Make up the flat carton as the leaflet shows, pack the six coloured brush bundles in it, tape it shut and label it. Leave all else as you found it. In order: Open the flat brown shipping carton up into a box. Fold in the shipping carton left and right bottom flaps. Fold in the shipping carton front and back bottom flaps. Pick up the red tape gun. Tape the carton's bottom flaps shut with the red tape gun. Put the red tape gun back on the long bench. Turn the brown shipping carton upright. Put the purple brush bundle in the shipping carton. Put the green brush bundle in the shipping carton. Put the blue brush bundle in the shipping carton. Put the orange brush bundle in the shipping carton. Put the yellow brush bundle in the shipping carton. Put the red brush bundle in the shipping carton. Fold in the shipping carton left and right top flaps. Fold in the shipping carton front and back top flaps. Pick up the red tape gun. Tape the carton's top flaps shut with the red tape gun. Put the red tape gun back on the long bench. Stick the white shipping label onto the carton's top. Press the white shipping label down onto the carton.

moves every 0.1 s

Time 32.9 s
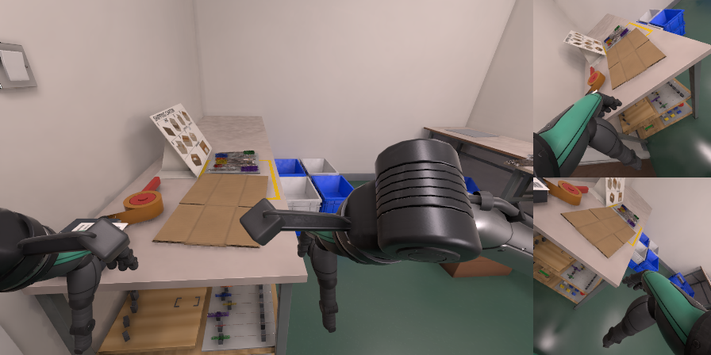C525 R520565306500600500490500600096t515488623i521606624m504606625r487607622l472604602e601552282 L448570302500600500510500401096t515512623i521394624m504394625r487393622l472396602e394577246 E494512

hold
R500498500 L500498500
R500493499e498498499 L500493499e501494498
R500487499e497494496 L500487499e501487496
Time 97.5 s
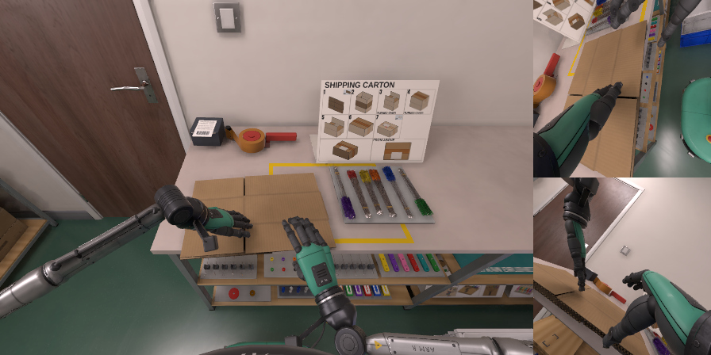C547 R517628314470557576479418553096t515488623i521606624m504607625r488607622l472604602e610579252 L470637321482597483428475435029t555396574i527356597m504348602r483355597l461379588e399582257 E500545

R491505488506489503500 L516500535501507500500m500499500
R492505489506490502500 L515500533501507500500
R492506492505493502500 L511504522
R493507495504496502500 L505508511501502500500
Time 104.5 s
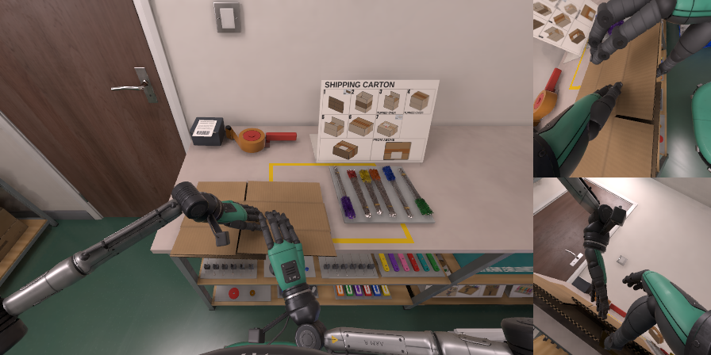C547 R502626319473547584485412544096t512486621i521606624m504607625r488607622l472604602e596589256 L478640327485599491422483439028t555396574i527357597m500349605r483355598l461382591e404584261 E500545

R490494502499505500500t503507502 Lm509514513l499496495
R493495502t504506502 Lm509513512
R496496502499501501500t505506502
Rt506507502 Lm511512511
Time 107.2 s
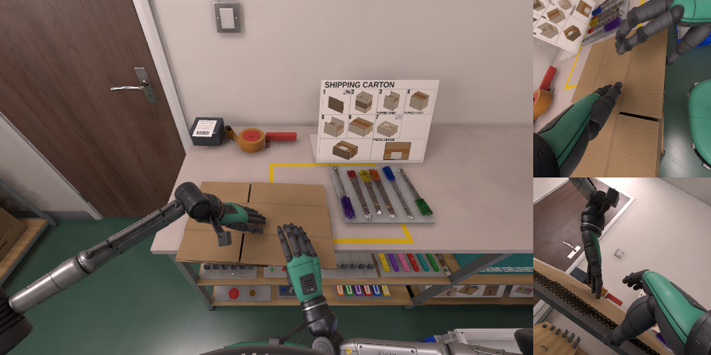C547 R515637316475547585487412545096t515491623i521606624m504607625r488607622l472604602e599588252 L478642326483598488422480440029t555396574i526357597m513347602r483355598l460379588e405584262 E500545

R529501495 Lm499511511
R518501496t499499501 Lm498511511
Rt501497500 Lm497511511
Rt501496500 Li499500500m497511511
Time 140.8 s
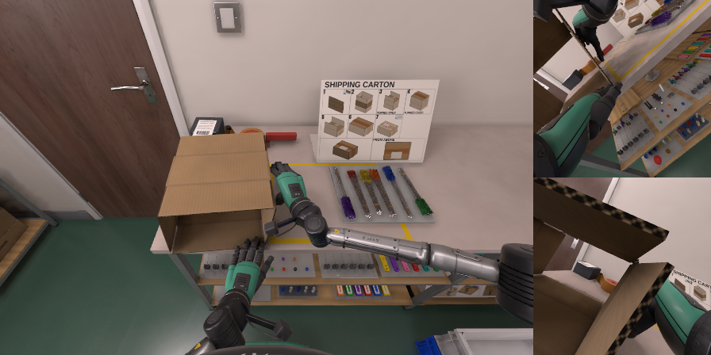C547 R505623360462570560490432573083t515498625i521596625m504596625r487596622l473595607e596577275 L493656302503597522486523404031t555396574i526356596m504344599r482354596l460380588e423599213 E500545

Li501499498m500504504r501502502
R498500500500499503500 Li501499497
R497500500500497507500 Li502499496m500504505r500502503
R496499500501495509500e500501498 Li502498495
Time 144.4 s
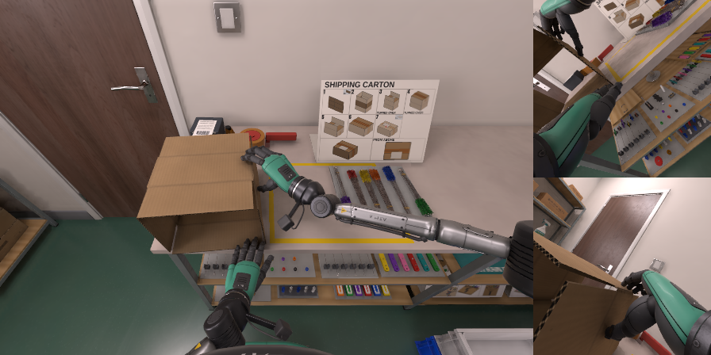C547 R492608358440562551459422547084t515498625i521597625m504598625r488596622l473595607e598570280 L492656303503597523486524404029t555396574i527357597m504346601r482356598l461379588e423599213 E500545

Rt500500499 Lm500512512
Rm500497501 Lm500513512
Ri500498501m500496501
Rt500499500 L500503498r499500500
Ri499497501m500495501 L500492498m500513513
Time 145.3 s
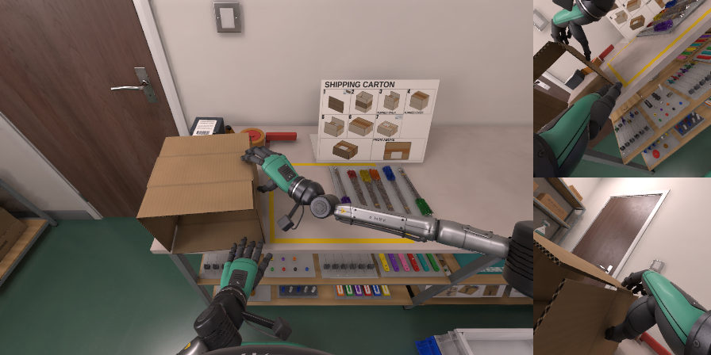C547 R492608358440562551460422547085t515497624i521596625m504597625r488596622l473595607e597570280 L491646298503598517486517402023t555396574i528357597m504358613r482356597l461379588e421598212 E500545

L487486486497493500500m500490491r501499500
Rm500494501 L486489488500489500500i499500500m500491491
Ri500497501 L486491492502486501500e506496483
L486494495503484501500
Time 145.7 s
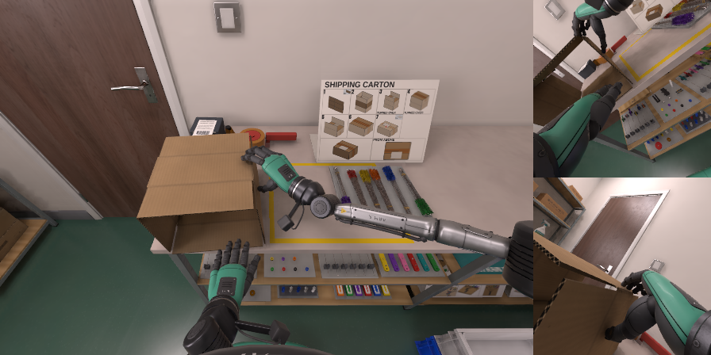C547 R492608358440561551460421547085t515497624i521597625m504597625r488596622l473595607e597570280 L485641294500598518503518402029t555396574i527357597m504347602r483355597l461379588e421595205 E500545

Rm500493500 L487496496503484501500
L491499498502490501500r500500499
Ri499496500m499493500
Lr500500499
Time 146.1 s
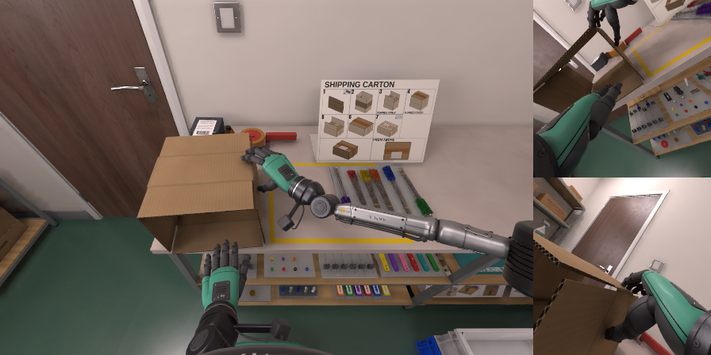C547 R492608358440561551460421547084t515497624i521596625m504597625r488596622l473595607e597570280 L482641293497598520514520403029t555396574i527357597m504347602r483355597l461379588e424594200 E500545

hold
Lr500500501l499497497
Ri500497501m500493501 Lt511508504i499505505m500502502
Lt523532520i497512513m500511510r501506507l500499499
Lt515562538i496527522m500524518r502516514l504506506
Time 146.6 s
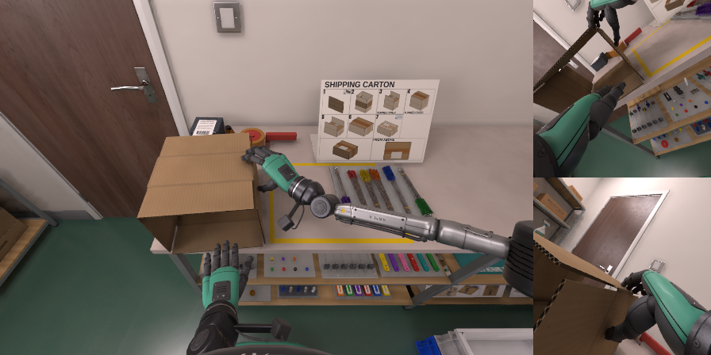C547 R492608358440561551460421547084t515497624i521596625m504597625r488596622l473595607e597570280 L482641293497598520514520403034t566404579i526361602m504350605r483356599l460377585e424594201 E500545

Lt481586546i496528520m500534518r504530520l507510511
Lt442588531i497520512m500534513r504529517l509512512
Li498514506m500523506l508514511
Lt469529500i499507503m500512503r501511504l505509507
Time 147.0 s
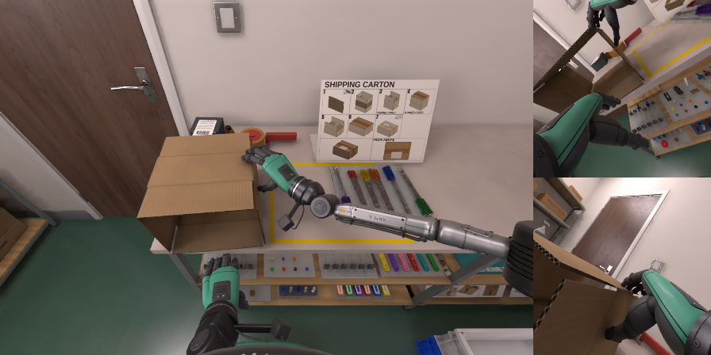C547 R492608358440561551460421547084t515497624i521596626m504596625r488596622l473595607e597570280 L482641293497598520514520403096t529501626i521392623m504389625r487388620l469390598e424594201 E500545

Ri500498500 Lt491511497i500502501m500504501l502505504
L497499501499500500500t494497500i500502501m500504500r500506501l501503502
L480496501496502500500t494493501i500505501m500509500r500509500l501507504
L461493501492504500500i500504501m500510500r500505500l501507504
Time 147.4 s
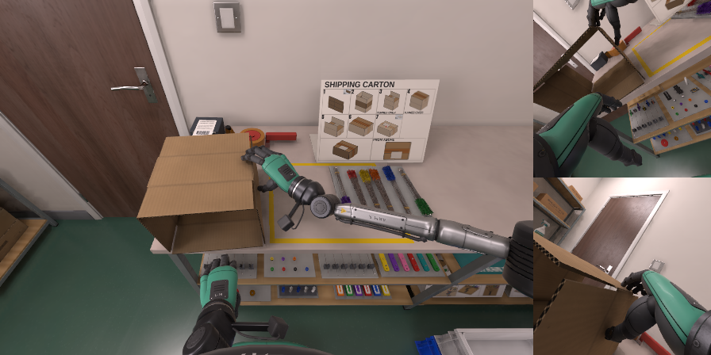C547 R492608358440561551460421547084t515497624i521596625m504597625r488596622l473595607e597570280 L479640293497598518513518403094t516507624i521398625m504397625r487397622l471397603e421593201 E500545

L451492502490506499500i500505500m500505500r500505500e451478509
L450492502490507499500t500499500i501500500m500499500r500504500
L450493502491509500500t500489501i500505501m500501500
L450494501492512500500t500500499i500501500r500501500
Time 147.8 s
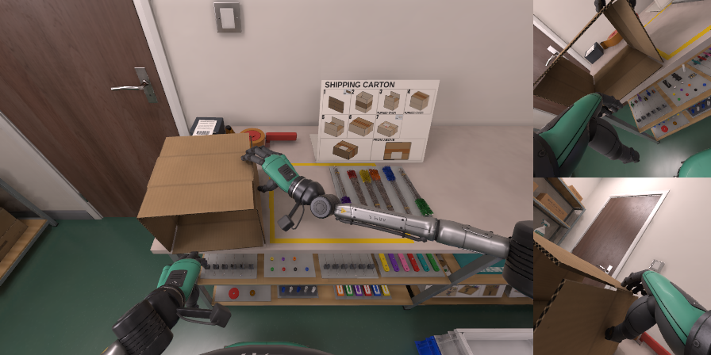C547 R492608358440561551460421547084t515497624i521596625m504597625r488596622l473595607e598570280 L459637293499600505503505400085t515502625i521401626m504401625r487403622l472402606e400582204 E500545

L447493502493515501500t500493501i499504501m500503500r500501500
Rm500492500 L445492504494516501500t501481500i500511501m500507500
L446492506494517501500t500503500i500500499m500501500e464433515
Ri499498501 L450492508495517501500m500499500e483454501
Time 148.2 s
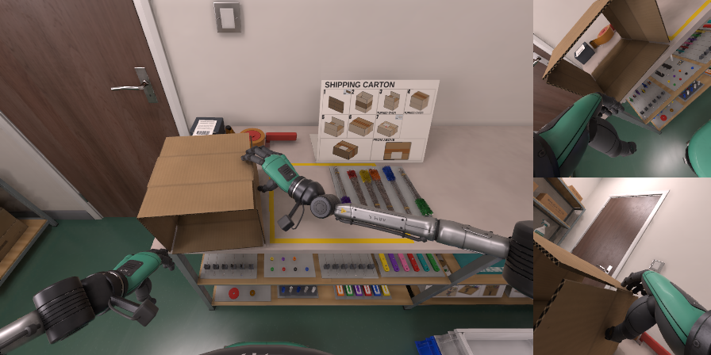C547 R492608358440561551460421547084t515497624i521596625m504596625r488596622l473595607e598570280 L436634293498600496480495402064t515488626i521410627m504407625r487404622l472403606e380554212 E500545

L455491509495516501500e494473496
L462491511496515501500t500506499e498487496
L469490515501510496500e502498492
Ri500498500 L475491519506503491500e506507488
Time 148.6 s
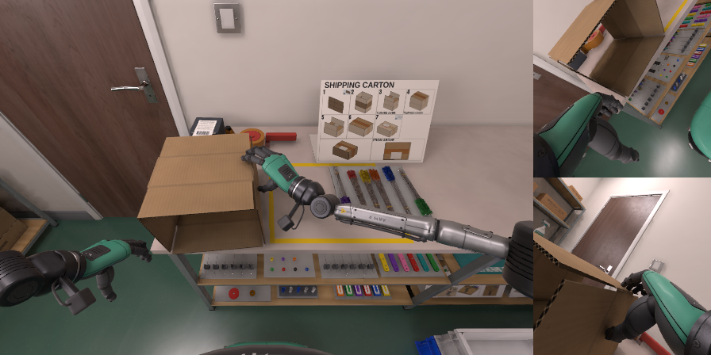C547 R492608358440561551460421547084t515497624i521596626m504596625r488596622l473595607e597570280 L420631298498600493460493408083t515502625i521404625m504404625r487404622l472403606e378547210 E500545

L478490527509498489500e508517489
L481487536511496488500r500499500e509526496
L483490541511495487500e511537503
L485490545511495486500e512538511
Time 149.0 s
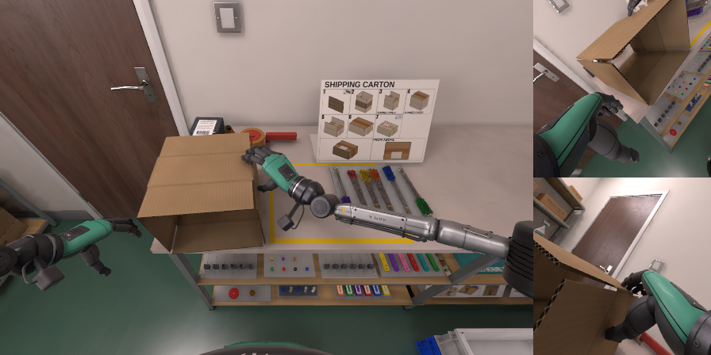C547 R492608358440561551460421547084t515497624i521596625m504596625r488596622l473595607e598570280 L412626312516599507465512407083t515503625i521404625m504404625r487403622l472403606e382557208 E500545

L487492546511496486500
L489494544511496487500
L492498538511496487500
L496499533512495487500
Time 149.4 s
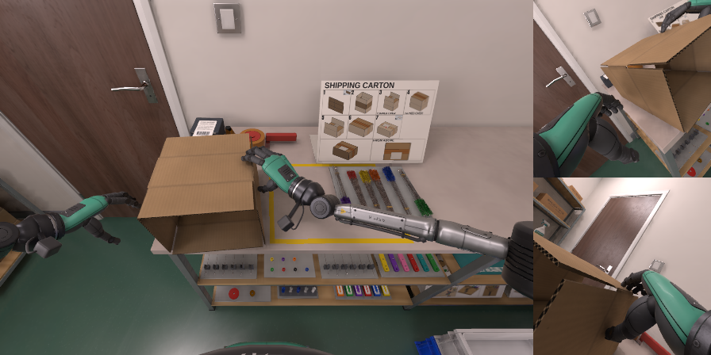C547 R492608359440561551460421547084t515497624i521596625m504596625r488596622l473595607e597570280 L408624330533591523475533409083t515503625i521404625m504404625r487403622l472403606e386571216 E500545

L500501529512495486500
L502502527511495487500
L505502526511496487500
Ri500499500 L507503525511496487500
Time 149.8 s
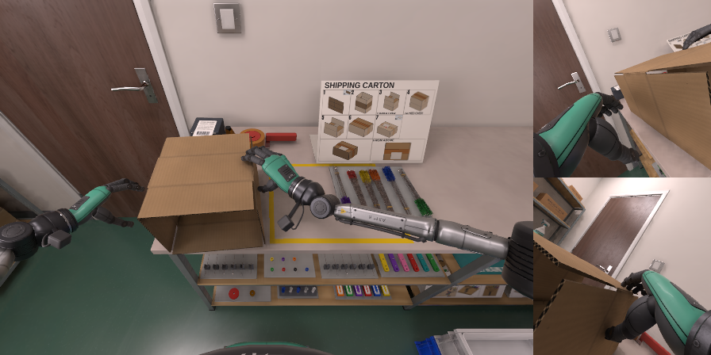C547 R492608359440561551460421547084t515497624i521596625m504596625r488596622l473595607e597570280 L409623343548578540488551415083t515503625i521404625m504404625r487403622l472403606e397585223 E500545

L509503522511495487500
L510503519511495487500
L512503514511496487500
Rm499493501 L513503510510496487500
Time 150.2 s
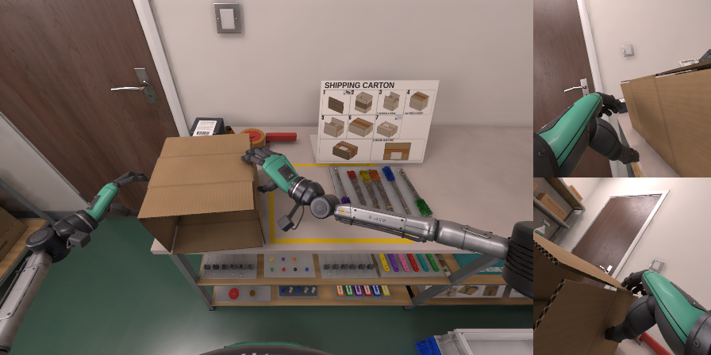C547 R492608359440561551460421547084t515497624i521596625m504596625r488596622l473595607e597570280 L414624351559560554504565424083t515503625i521404625m504404625r487403622l472403606e411596230 E500545

L514502506507497491500
Ri501498500 L515501503
L517501502e505504495
L518501501
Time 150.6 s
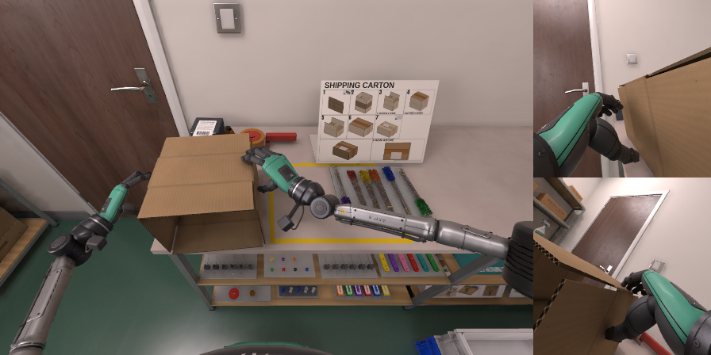C547 R492608358440561551460421547084t515497624i521596625m504597625r488596622l473595607e597570280 L420624353561552560512569428083t515503625i521404625m504404625r487403622l472403606e418599231 E500545

L512500501
Ri500498501
hold
Ri499498501
hold
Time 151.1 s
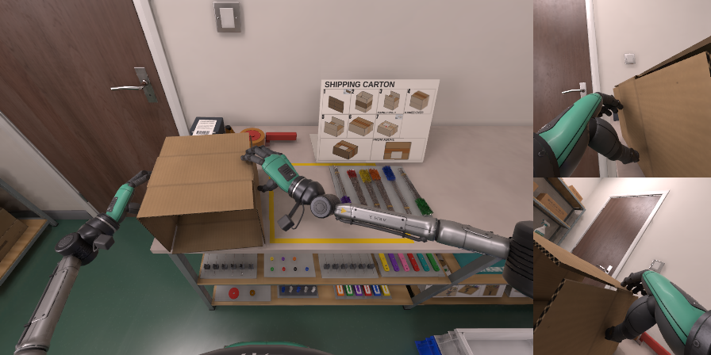C547 R492608358440561551460421547084t515497624i521596626m504597625r488596622l473595607e598570280 L423623353561552559511569428083t515503625i521404625m504404625r487403622l472403606e418600230 E500545

hold
R500501500m500492500 L501500501
R500497500
R500496500 L501500501
R500496500i500500499 L501499501
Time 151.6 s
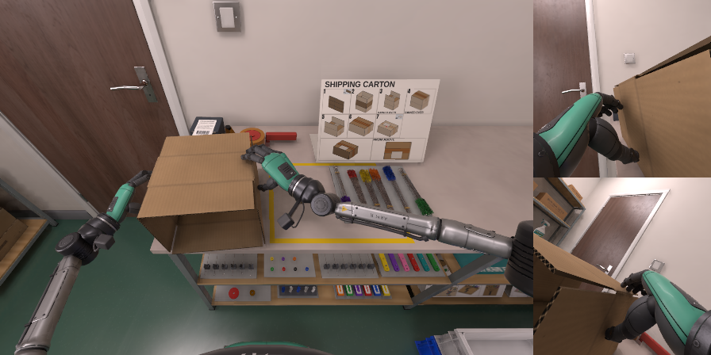C547 R492607358440562551459422548081t515497624i521595626m504593625r488596622l473595607e598570279 L424624353561552559511569428083t515503625i521404625m504404625r487403622l472403606e418600230 E500545

R501497499499502504500i500501499m500497500 L501499501
R503499500499504508500m500499500 L501499501
R504501500499505510500m500502500
R505502501499505510500i500501500m500503500e498506497
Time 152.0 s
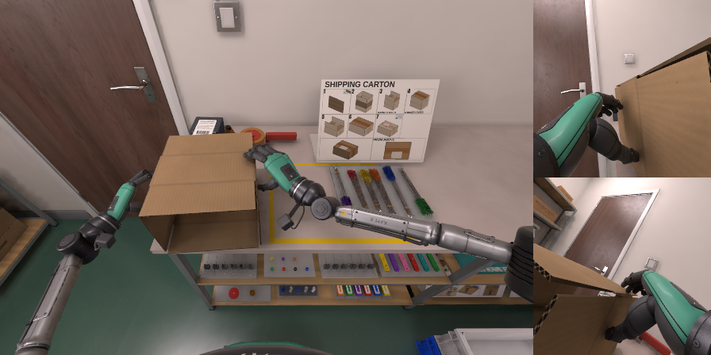C547 R493606358437557553468419550081t515497624i521595625m504591625r488596622l473595607e598572278 L424623353561552559511569428083t515503625i521404625m504404625r487403622l472403606e418600231 E500545

R505502501499506510500t501501501m500504500
R506501501499506510500m500504500 L500500499
R506502500500506510500
R506502501500505510500 L501499500
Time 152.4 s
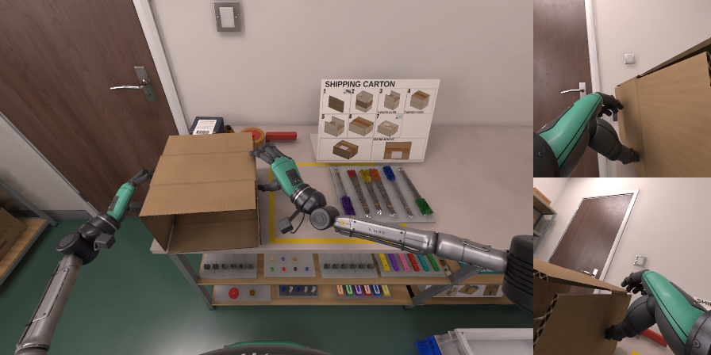C547 R496606359434549557485417553083t515498625i521596625m504595626r488596622l473595607e597574276 L424623353561552559511569428083t515503625i521404625m504404625r487403622l472403606e418600230 E500545

R505503501499505511500
R504503501499505510500
R502505500498505508500
R500506501497504506500t501500499
